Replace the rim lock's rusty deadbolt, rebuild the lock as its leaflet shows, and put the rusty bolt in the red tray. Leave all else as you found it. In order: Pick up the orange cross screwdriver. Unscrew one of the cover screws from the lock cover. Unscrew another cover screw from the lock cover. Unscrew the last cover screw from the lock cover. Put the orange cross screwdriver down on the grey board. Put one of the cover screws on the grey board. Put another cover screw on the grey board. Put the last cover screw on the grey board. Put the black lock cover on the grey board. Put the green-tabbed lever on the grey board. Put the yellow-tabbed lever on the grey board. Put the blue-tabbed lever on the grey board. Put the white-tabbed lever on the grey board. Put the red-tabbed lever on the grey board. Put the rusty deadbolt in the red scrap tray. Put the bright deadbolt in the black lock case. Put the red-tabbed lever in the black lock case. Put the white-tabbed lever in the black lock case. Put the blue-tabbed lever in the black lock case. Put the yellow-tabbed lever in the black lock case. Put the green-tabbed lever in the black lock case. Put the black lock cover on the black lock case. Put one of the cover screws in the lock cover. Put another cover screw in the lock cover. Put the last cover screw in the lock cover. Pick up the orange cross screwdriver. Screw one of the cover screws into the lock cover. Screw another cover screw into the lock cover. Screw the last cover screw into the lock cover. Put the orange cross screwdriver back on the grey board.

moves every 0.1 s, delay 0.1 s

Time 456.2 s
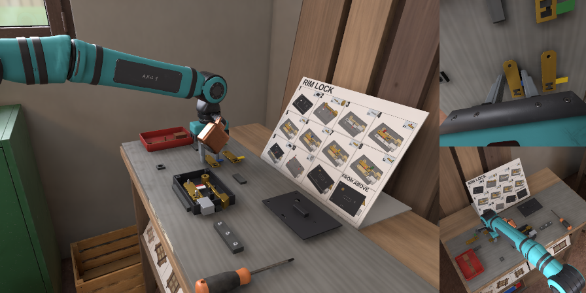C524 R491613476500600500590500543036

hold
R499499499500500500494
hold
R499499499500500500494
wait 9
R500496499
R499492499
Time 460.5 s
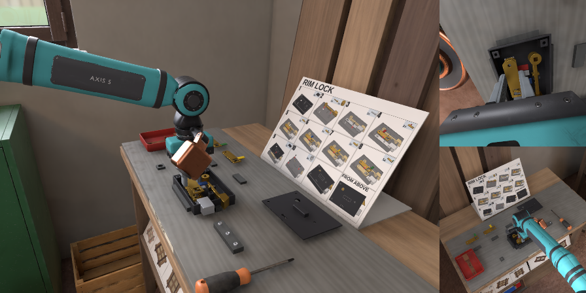C524 R480607431500600500590500543026

R500502500
R499502500
R499502500
R499502500
hold
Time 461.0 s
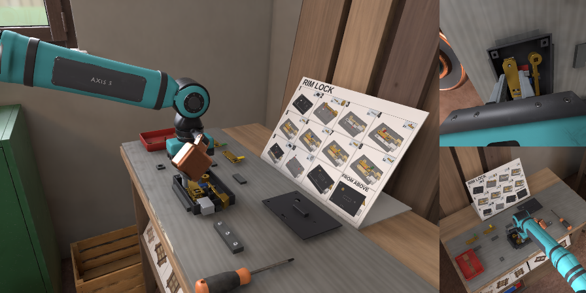C524 R481608431500600500590500543026

hold
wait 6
R499500500
R499501501
R499502501
R499502501
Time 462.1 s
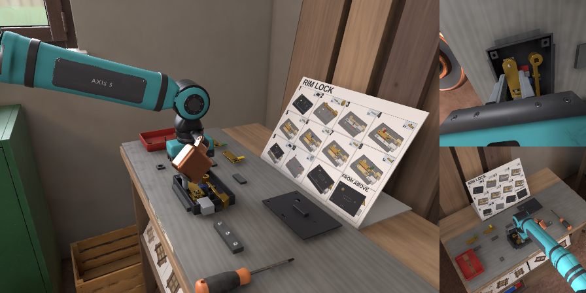C524 R481609431500600500590500543026

R499503501
R499503500
hold
hold
hold
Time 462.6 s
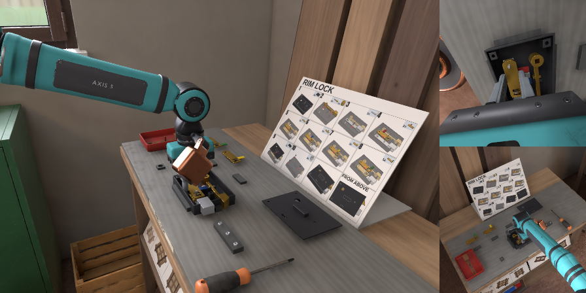C524 R481611431500600500590500543026

R499499501500500500515
R499499501500500500507
hold
hold
hold
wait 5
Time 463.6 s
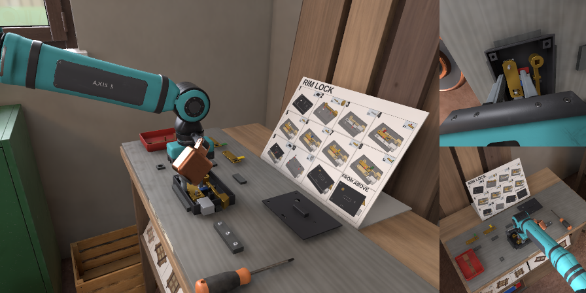C524 R481611432500600500590500543033

hold
R499498500
R499496500
R500493500
R500491499
R500489500
R501487502500500500505
R504484509
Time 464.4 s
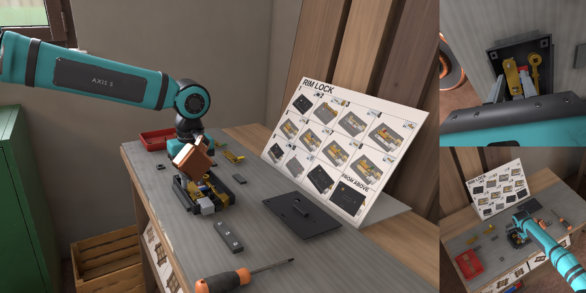C524 R481608432500600500590500543033

R509483517500500500497
R516486529
R521491538
R524496543
R524498543
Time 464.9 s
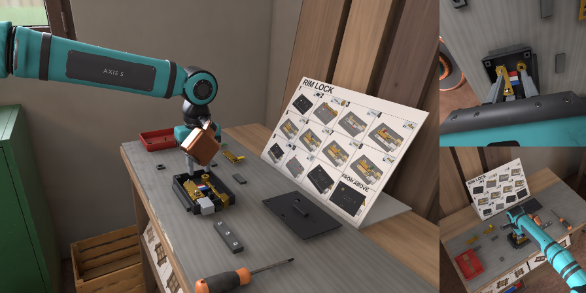C524 R486602441500600500590500543035

R525499544
R527499546
R527500546
R526500545
R524500543
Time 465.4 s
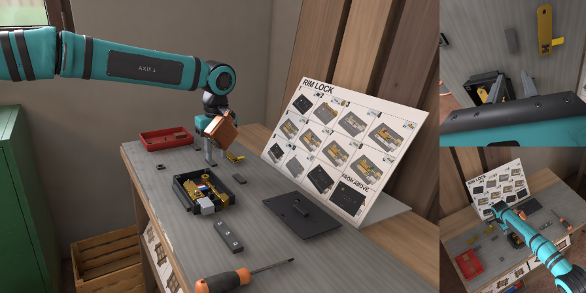C524 R497602461500600499590501543035

R523502543
R519510536
R514517529
R508518517
R505514510
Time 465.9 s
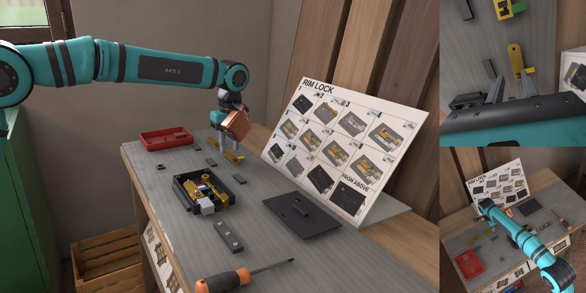C524 R507606478500600499590501543035

hold
R500502501
hold
hold
hold
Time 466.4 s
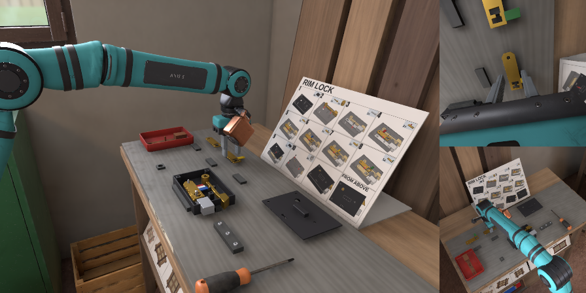C524 R508610481500600500590500543035

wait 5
R500500499500500500503
R500501499
R499503499500500500495
R499504499
R499504500
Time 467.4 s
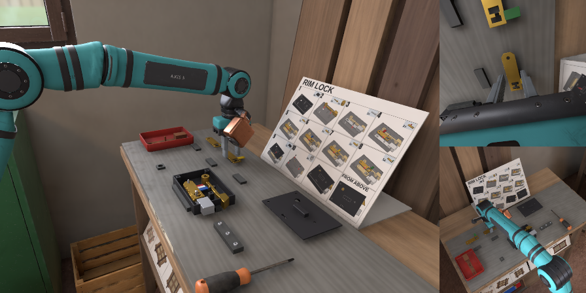C524 R508611481500600500590500543033

R499504500
R499503500
R500502500
hold
hold
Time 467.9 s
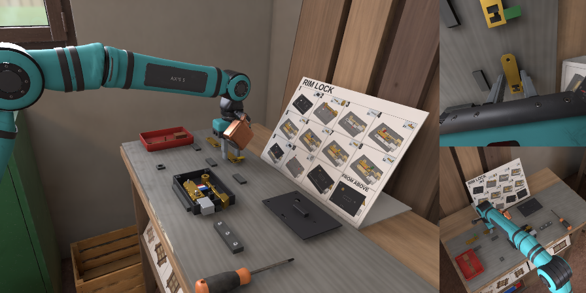C524 R508613481500600500590500543033

R499499499
hold
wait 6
R500498499500500500503
R500497499500500500494
R500497499500500500494
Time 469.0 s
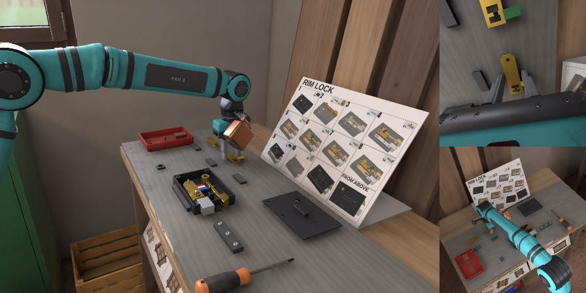C524 R508613481500600500590500543036

R499498499500500500494
R499498499501500500494
hold
R499498499500500499494
hold
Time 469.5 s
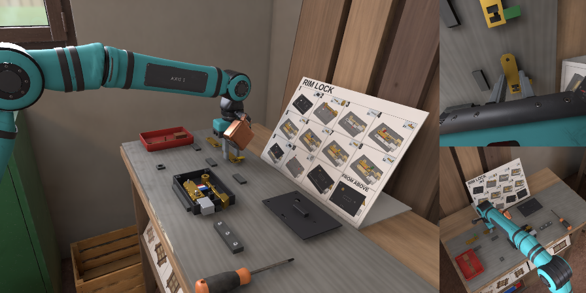C524 R508612481500600500590500543027

hold
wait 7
R499496499
R499492498
R498485497
R496480493
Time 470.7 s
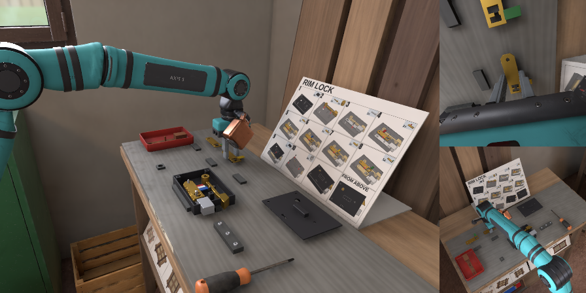C524 R508612481501600500590500543026

R492477486
R488478477
R483484467
R480492461
R478497458
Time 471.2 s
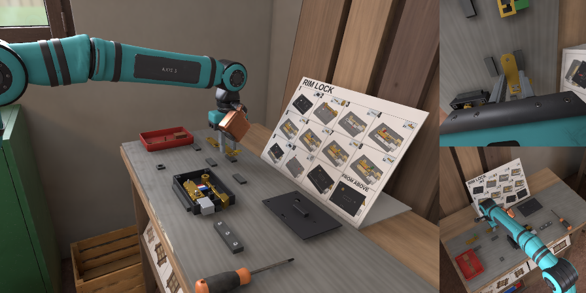C524 R505604474501600500590500543026

R478498458
R478500458
R478500459
R478500459
R478498458
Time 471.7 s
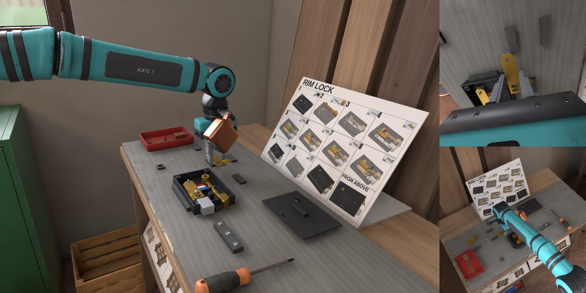C524 R495604456501600500590499543026

R477498457
R477498457
R477501459
R479503463
R484506472
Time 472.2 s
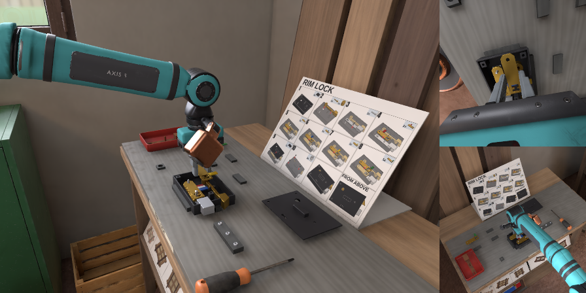C524 R486604437501600500590499543026

R491507480
R496507489
R498505495
R498501498
hold
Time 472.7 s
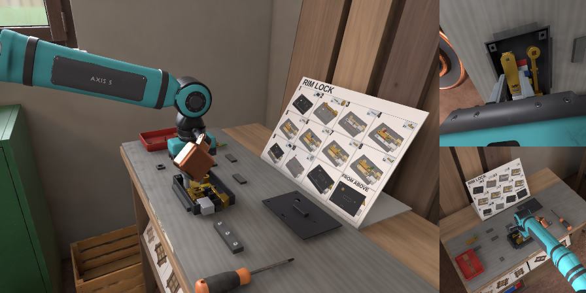C524 R482607429500600500590500543026

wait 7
R499499500
hold
R499500500
R499501500
R499502500
R499503500
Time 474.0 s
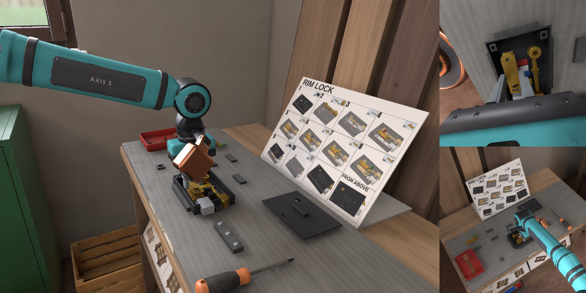C524 R482607429501600500590500543026

R499503500
R499504500
R499504501
R499503500
hold
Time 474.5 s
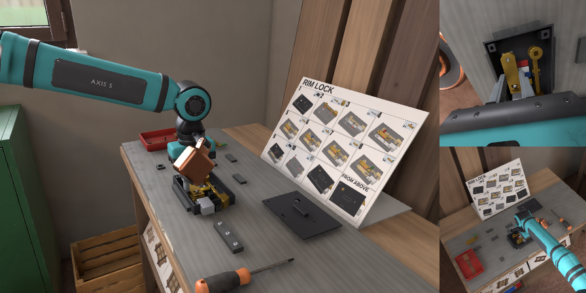C524 R482609428501600500590500543026

R498501500
hold
hold
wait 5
R498499501500500501515
R498499500500500501507
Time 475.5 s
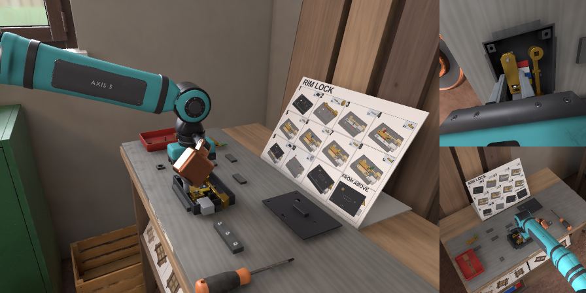C524 R482610428501600500590499543026

hold
hold
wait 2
R500498500
R500496500
R500493500
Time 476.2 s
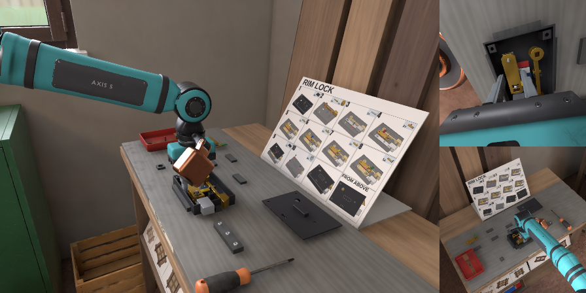C524 R482610429500600500590500543033

R500491500
R500489501
R500489502500500500504
R501486510
R503484519500500500497
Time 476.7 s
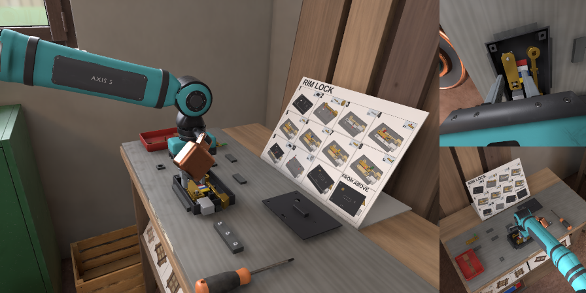C524 R482606429500600500590500543037

R505487531
R507492540
R508498545
R508500548
R507501548
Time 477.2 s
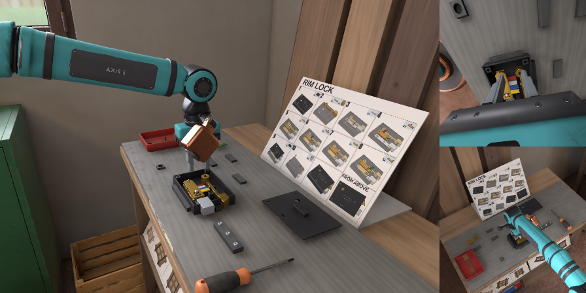C524 R485602444500600499590501543034

R506499548
R506498548
R507498549
R509499550
R511499552
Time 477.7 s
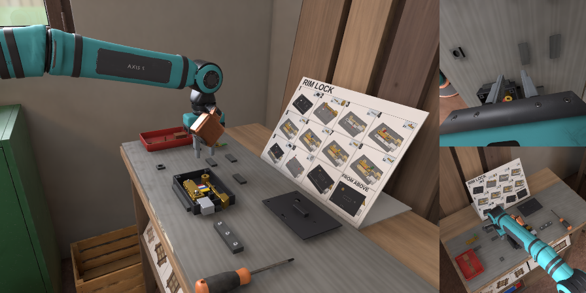C524 R488602466500600499590501543034

R510500552
R509501551
R507501549
R508500548
R507501549
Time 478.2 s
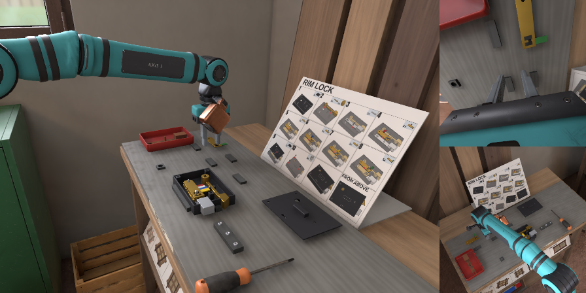C524 R492603489500600499590501543034

R507503547
R505509539
R504515528
R502516517
R501513510
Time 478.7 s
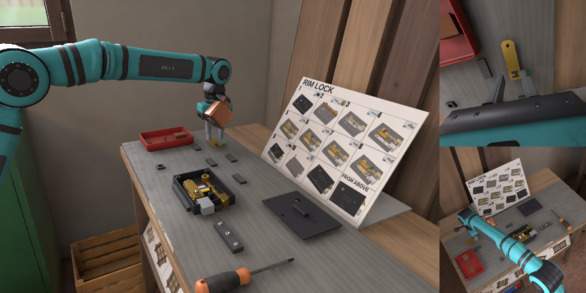C524 R495607507500600499590501543034

hold
hold
R500499499
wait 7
R499499499
R498500499
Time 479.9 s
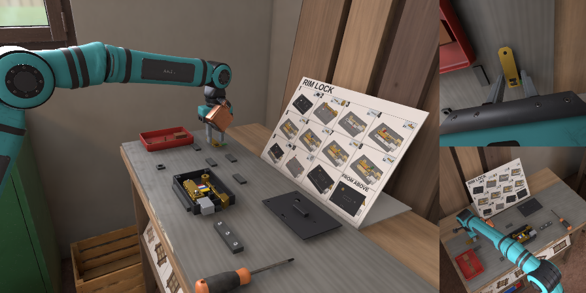C524 R495610509500600500590500543034

R497500498
R496501498
R497501498
R498502499
R499502499
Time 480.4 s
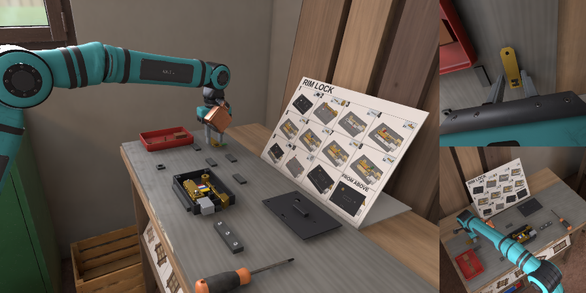C524 R494611508500600500590500543034

R498502499
R498501498
R499500498
hold
R500499499
hold
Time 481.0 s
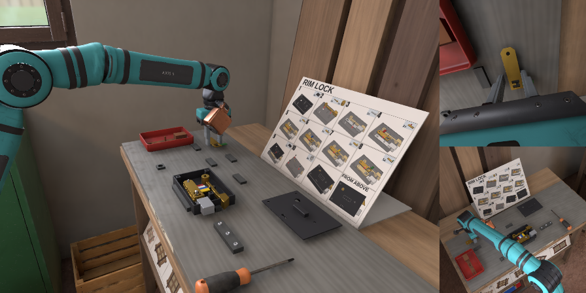C524 R494612508500600500590500543034

R499499499
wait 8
R501498500501500499503
R502497500501500499497
R502497500
R501497499500500500500
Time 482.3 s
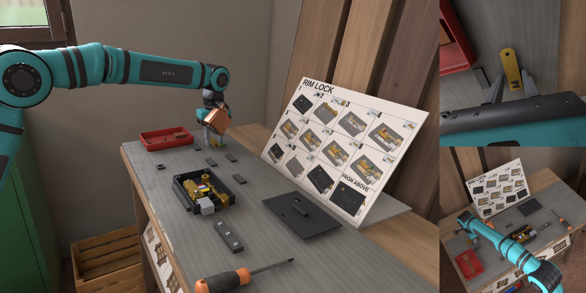C524 R494612509500600500590500543037

R500498499
R499498499500500500504
R499499499
R499499499500500500494
hold
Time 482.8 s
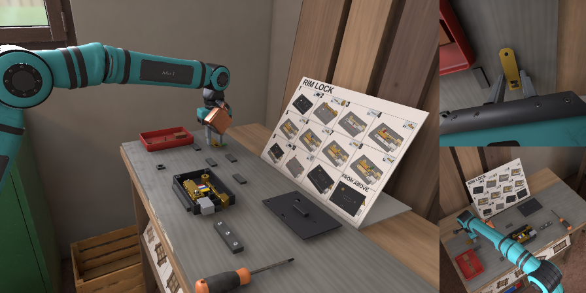C524 R494612509500600500590500543031

R500498499500500500494
hold
R500498499500500500494
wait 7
R499495499
R498491498
R498484495
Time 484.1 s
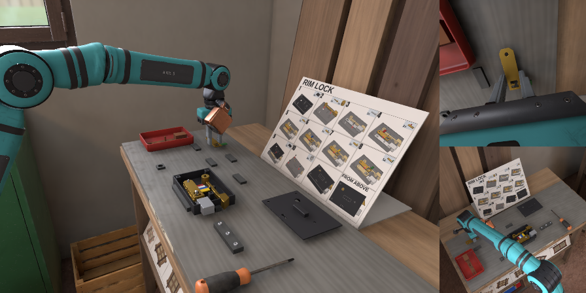C524 R494612509500600500590500543027

R498479490
R497478479
R496480468
R495487459
R494494454
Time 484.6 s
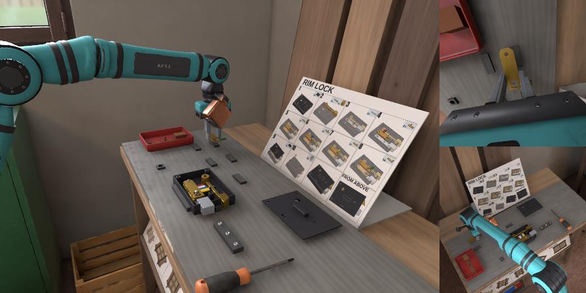C524 R493604501500600500590500543027

R493497451
R492497448
R491496448
R491497449
R491499450
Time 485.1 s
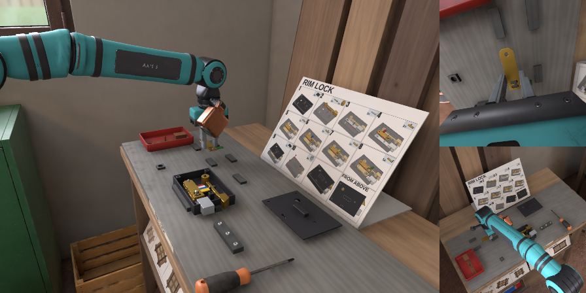C524 R490603479500600500590500543027

R491500451
R491499451
R491498451
R491498451
R492498450
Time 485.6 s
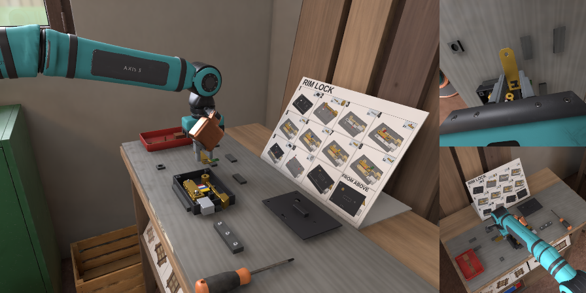C524 R487603458500600500590500543027

R491498451
R491498451
R492500452
R494501453
R495505461
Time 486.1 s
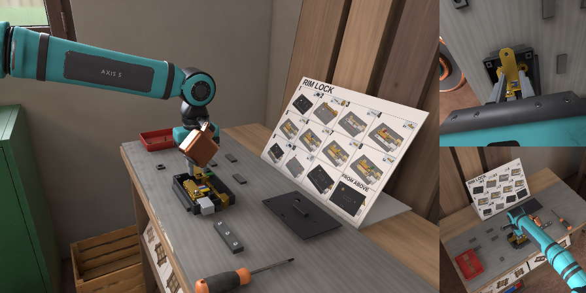C524 R484603436500600500590500543027

R495506472
R497507484
R499505492
R499503496
hold
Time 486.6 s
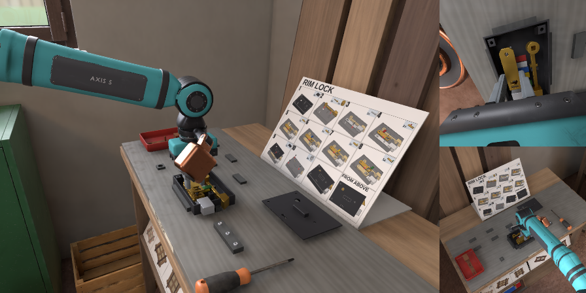C524 R483606427500600500590500543027

hold
R499498500
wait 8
R499499500500499500500
R499500500
R499501500
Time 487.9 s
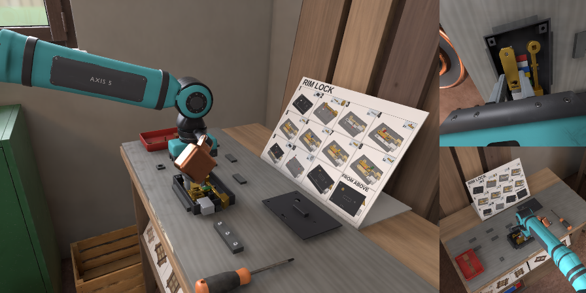C524 R483607427500600500590500544027

R499502500
R499502499
R499502499
hold
R499501500
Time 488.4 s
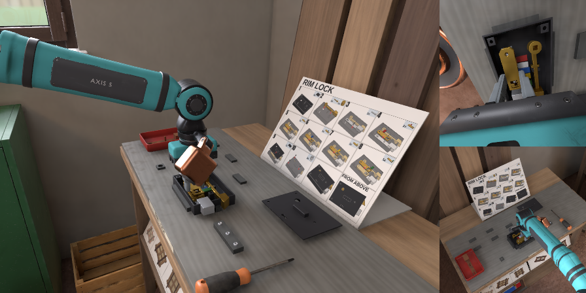C524 R483608426500600500590500544027

R499502500
hold
R499502500
R499501500
hold
hold
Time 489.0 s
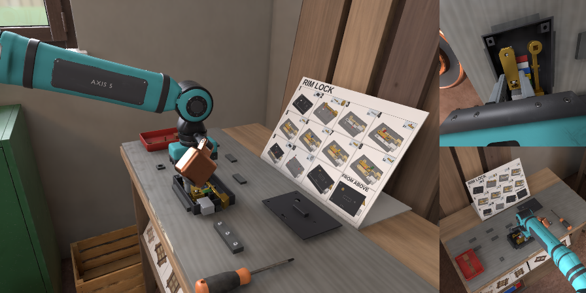C524 R483609426500600500590500544027

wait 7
R499500501
R499501501
hold
R499502501
hold
hold
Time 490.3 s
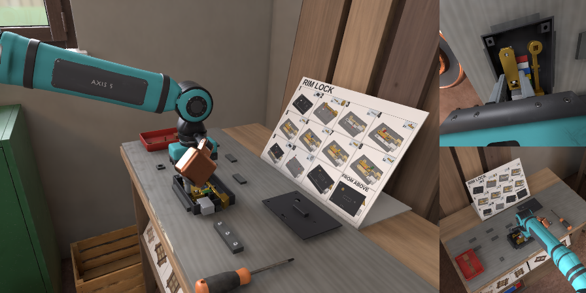C524 R483609426501600499590500544027

hold
hold
hold
hold
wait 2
R499500500501500500515
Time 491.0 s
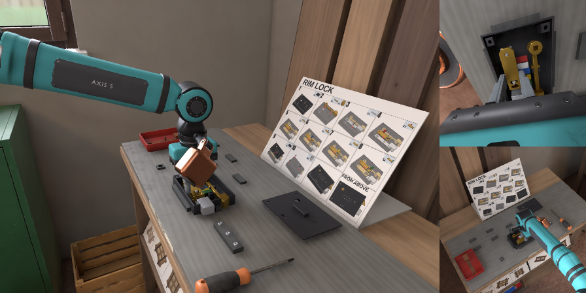C524 R483609426501600499590500544027

R499500500501500500506
hold
hold
hold
hold
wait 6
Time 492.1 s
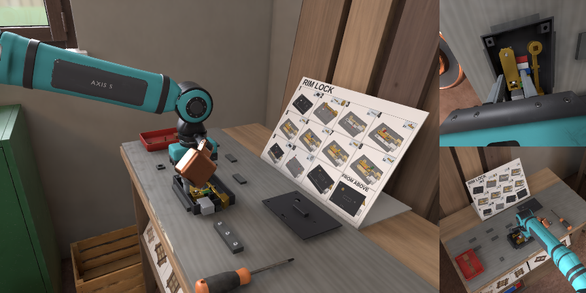C524 R483609426501600500590499544033

R499498500
R499496500
R499494500
R499491500
R501489500
R503487499500500500503
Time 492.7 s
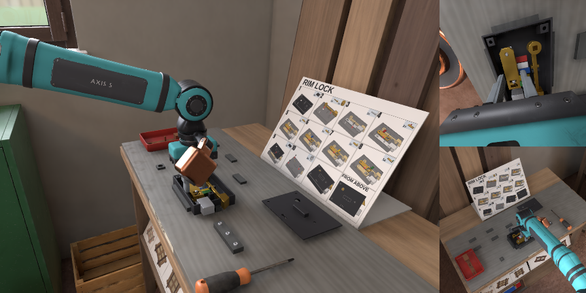C524 R483608427500600500590500544033

R511485497
R520484494500500500494
R533488490
R542494487
R548498484
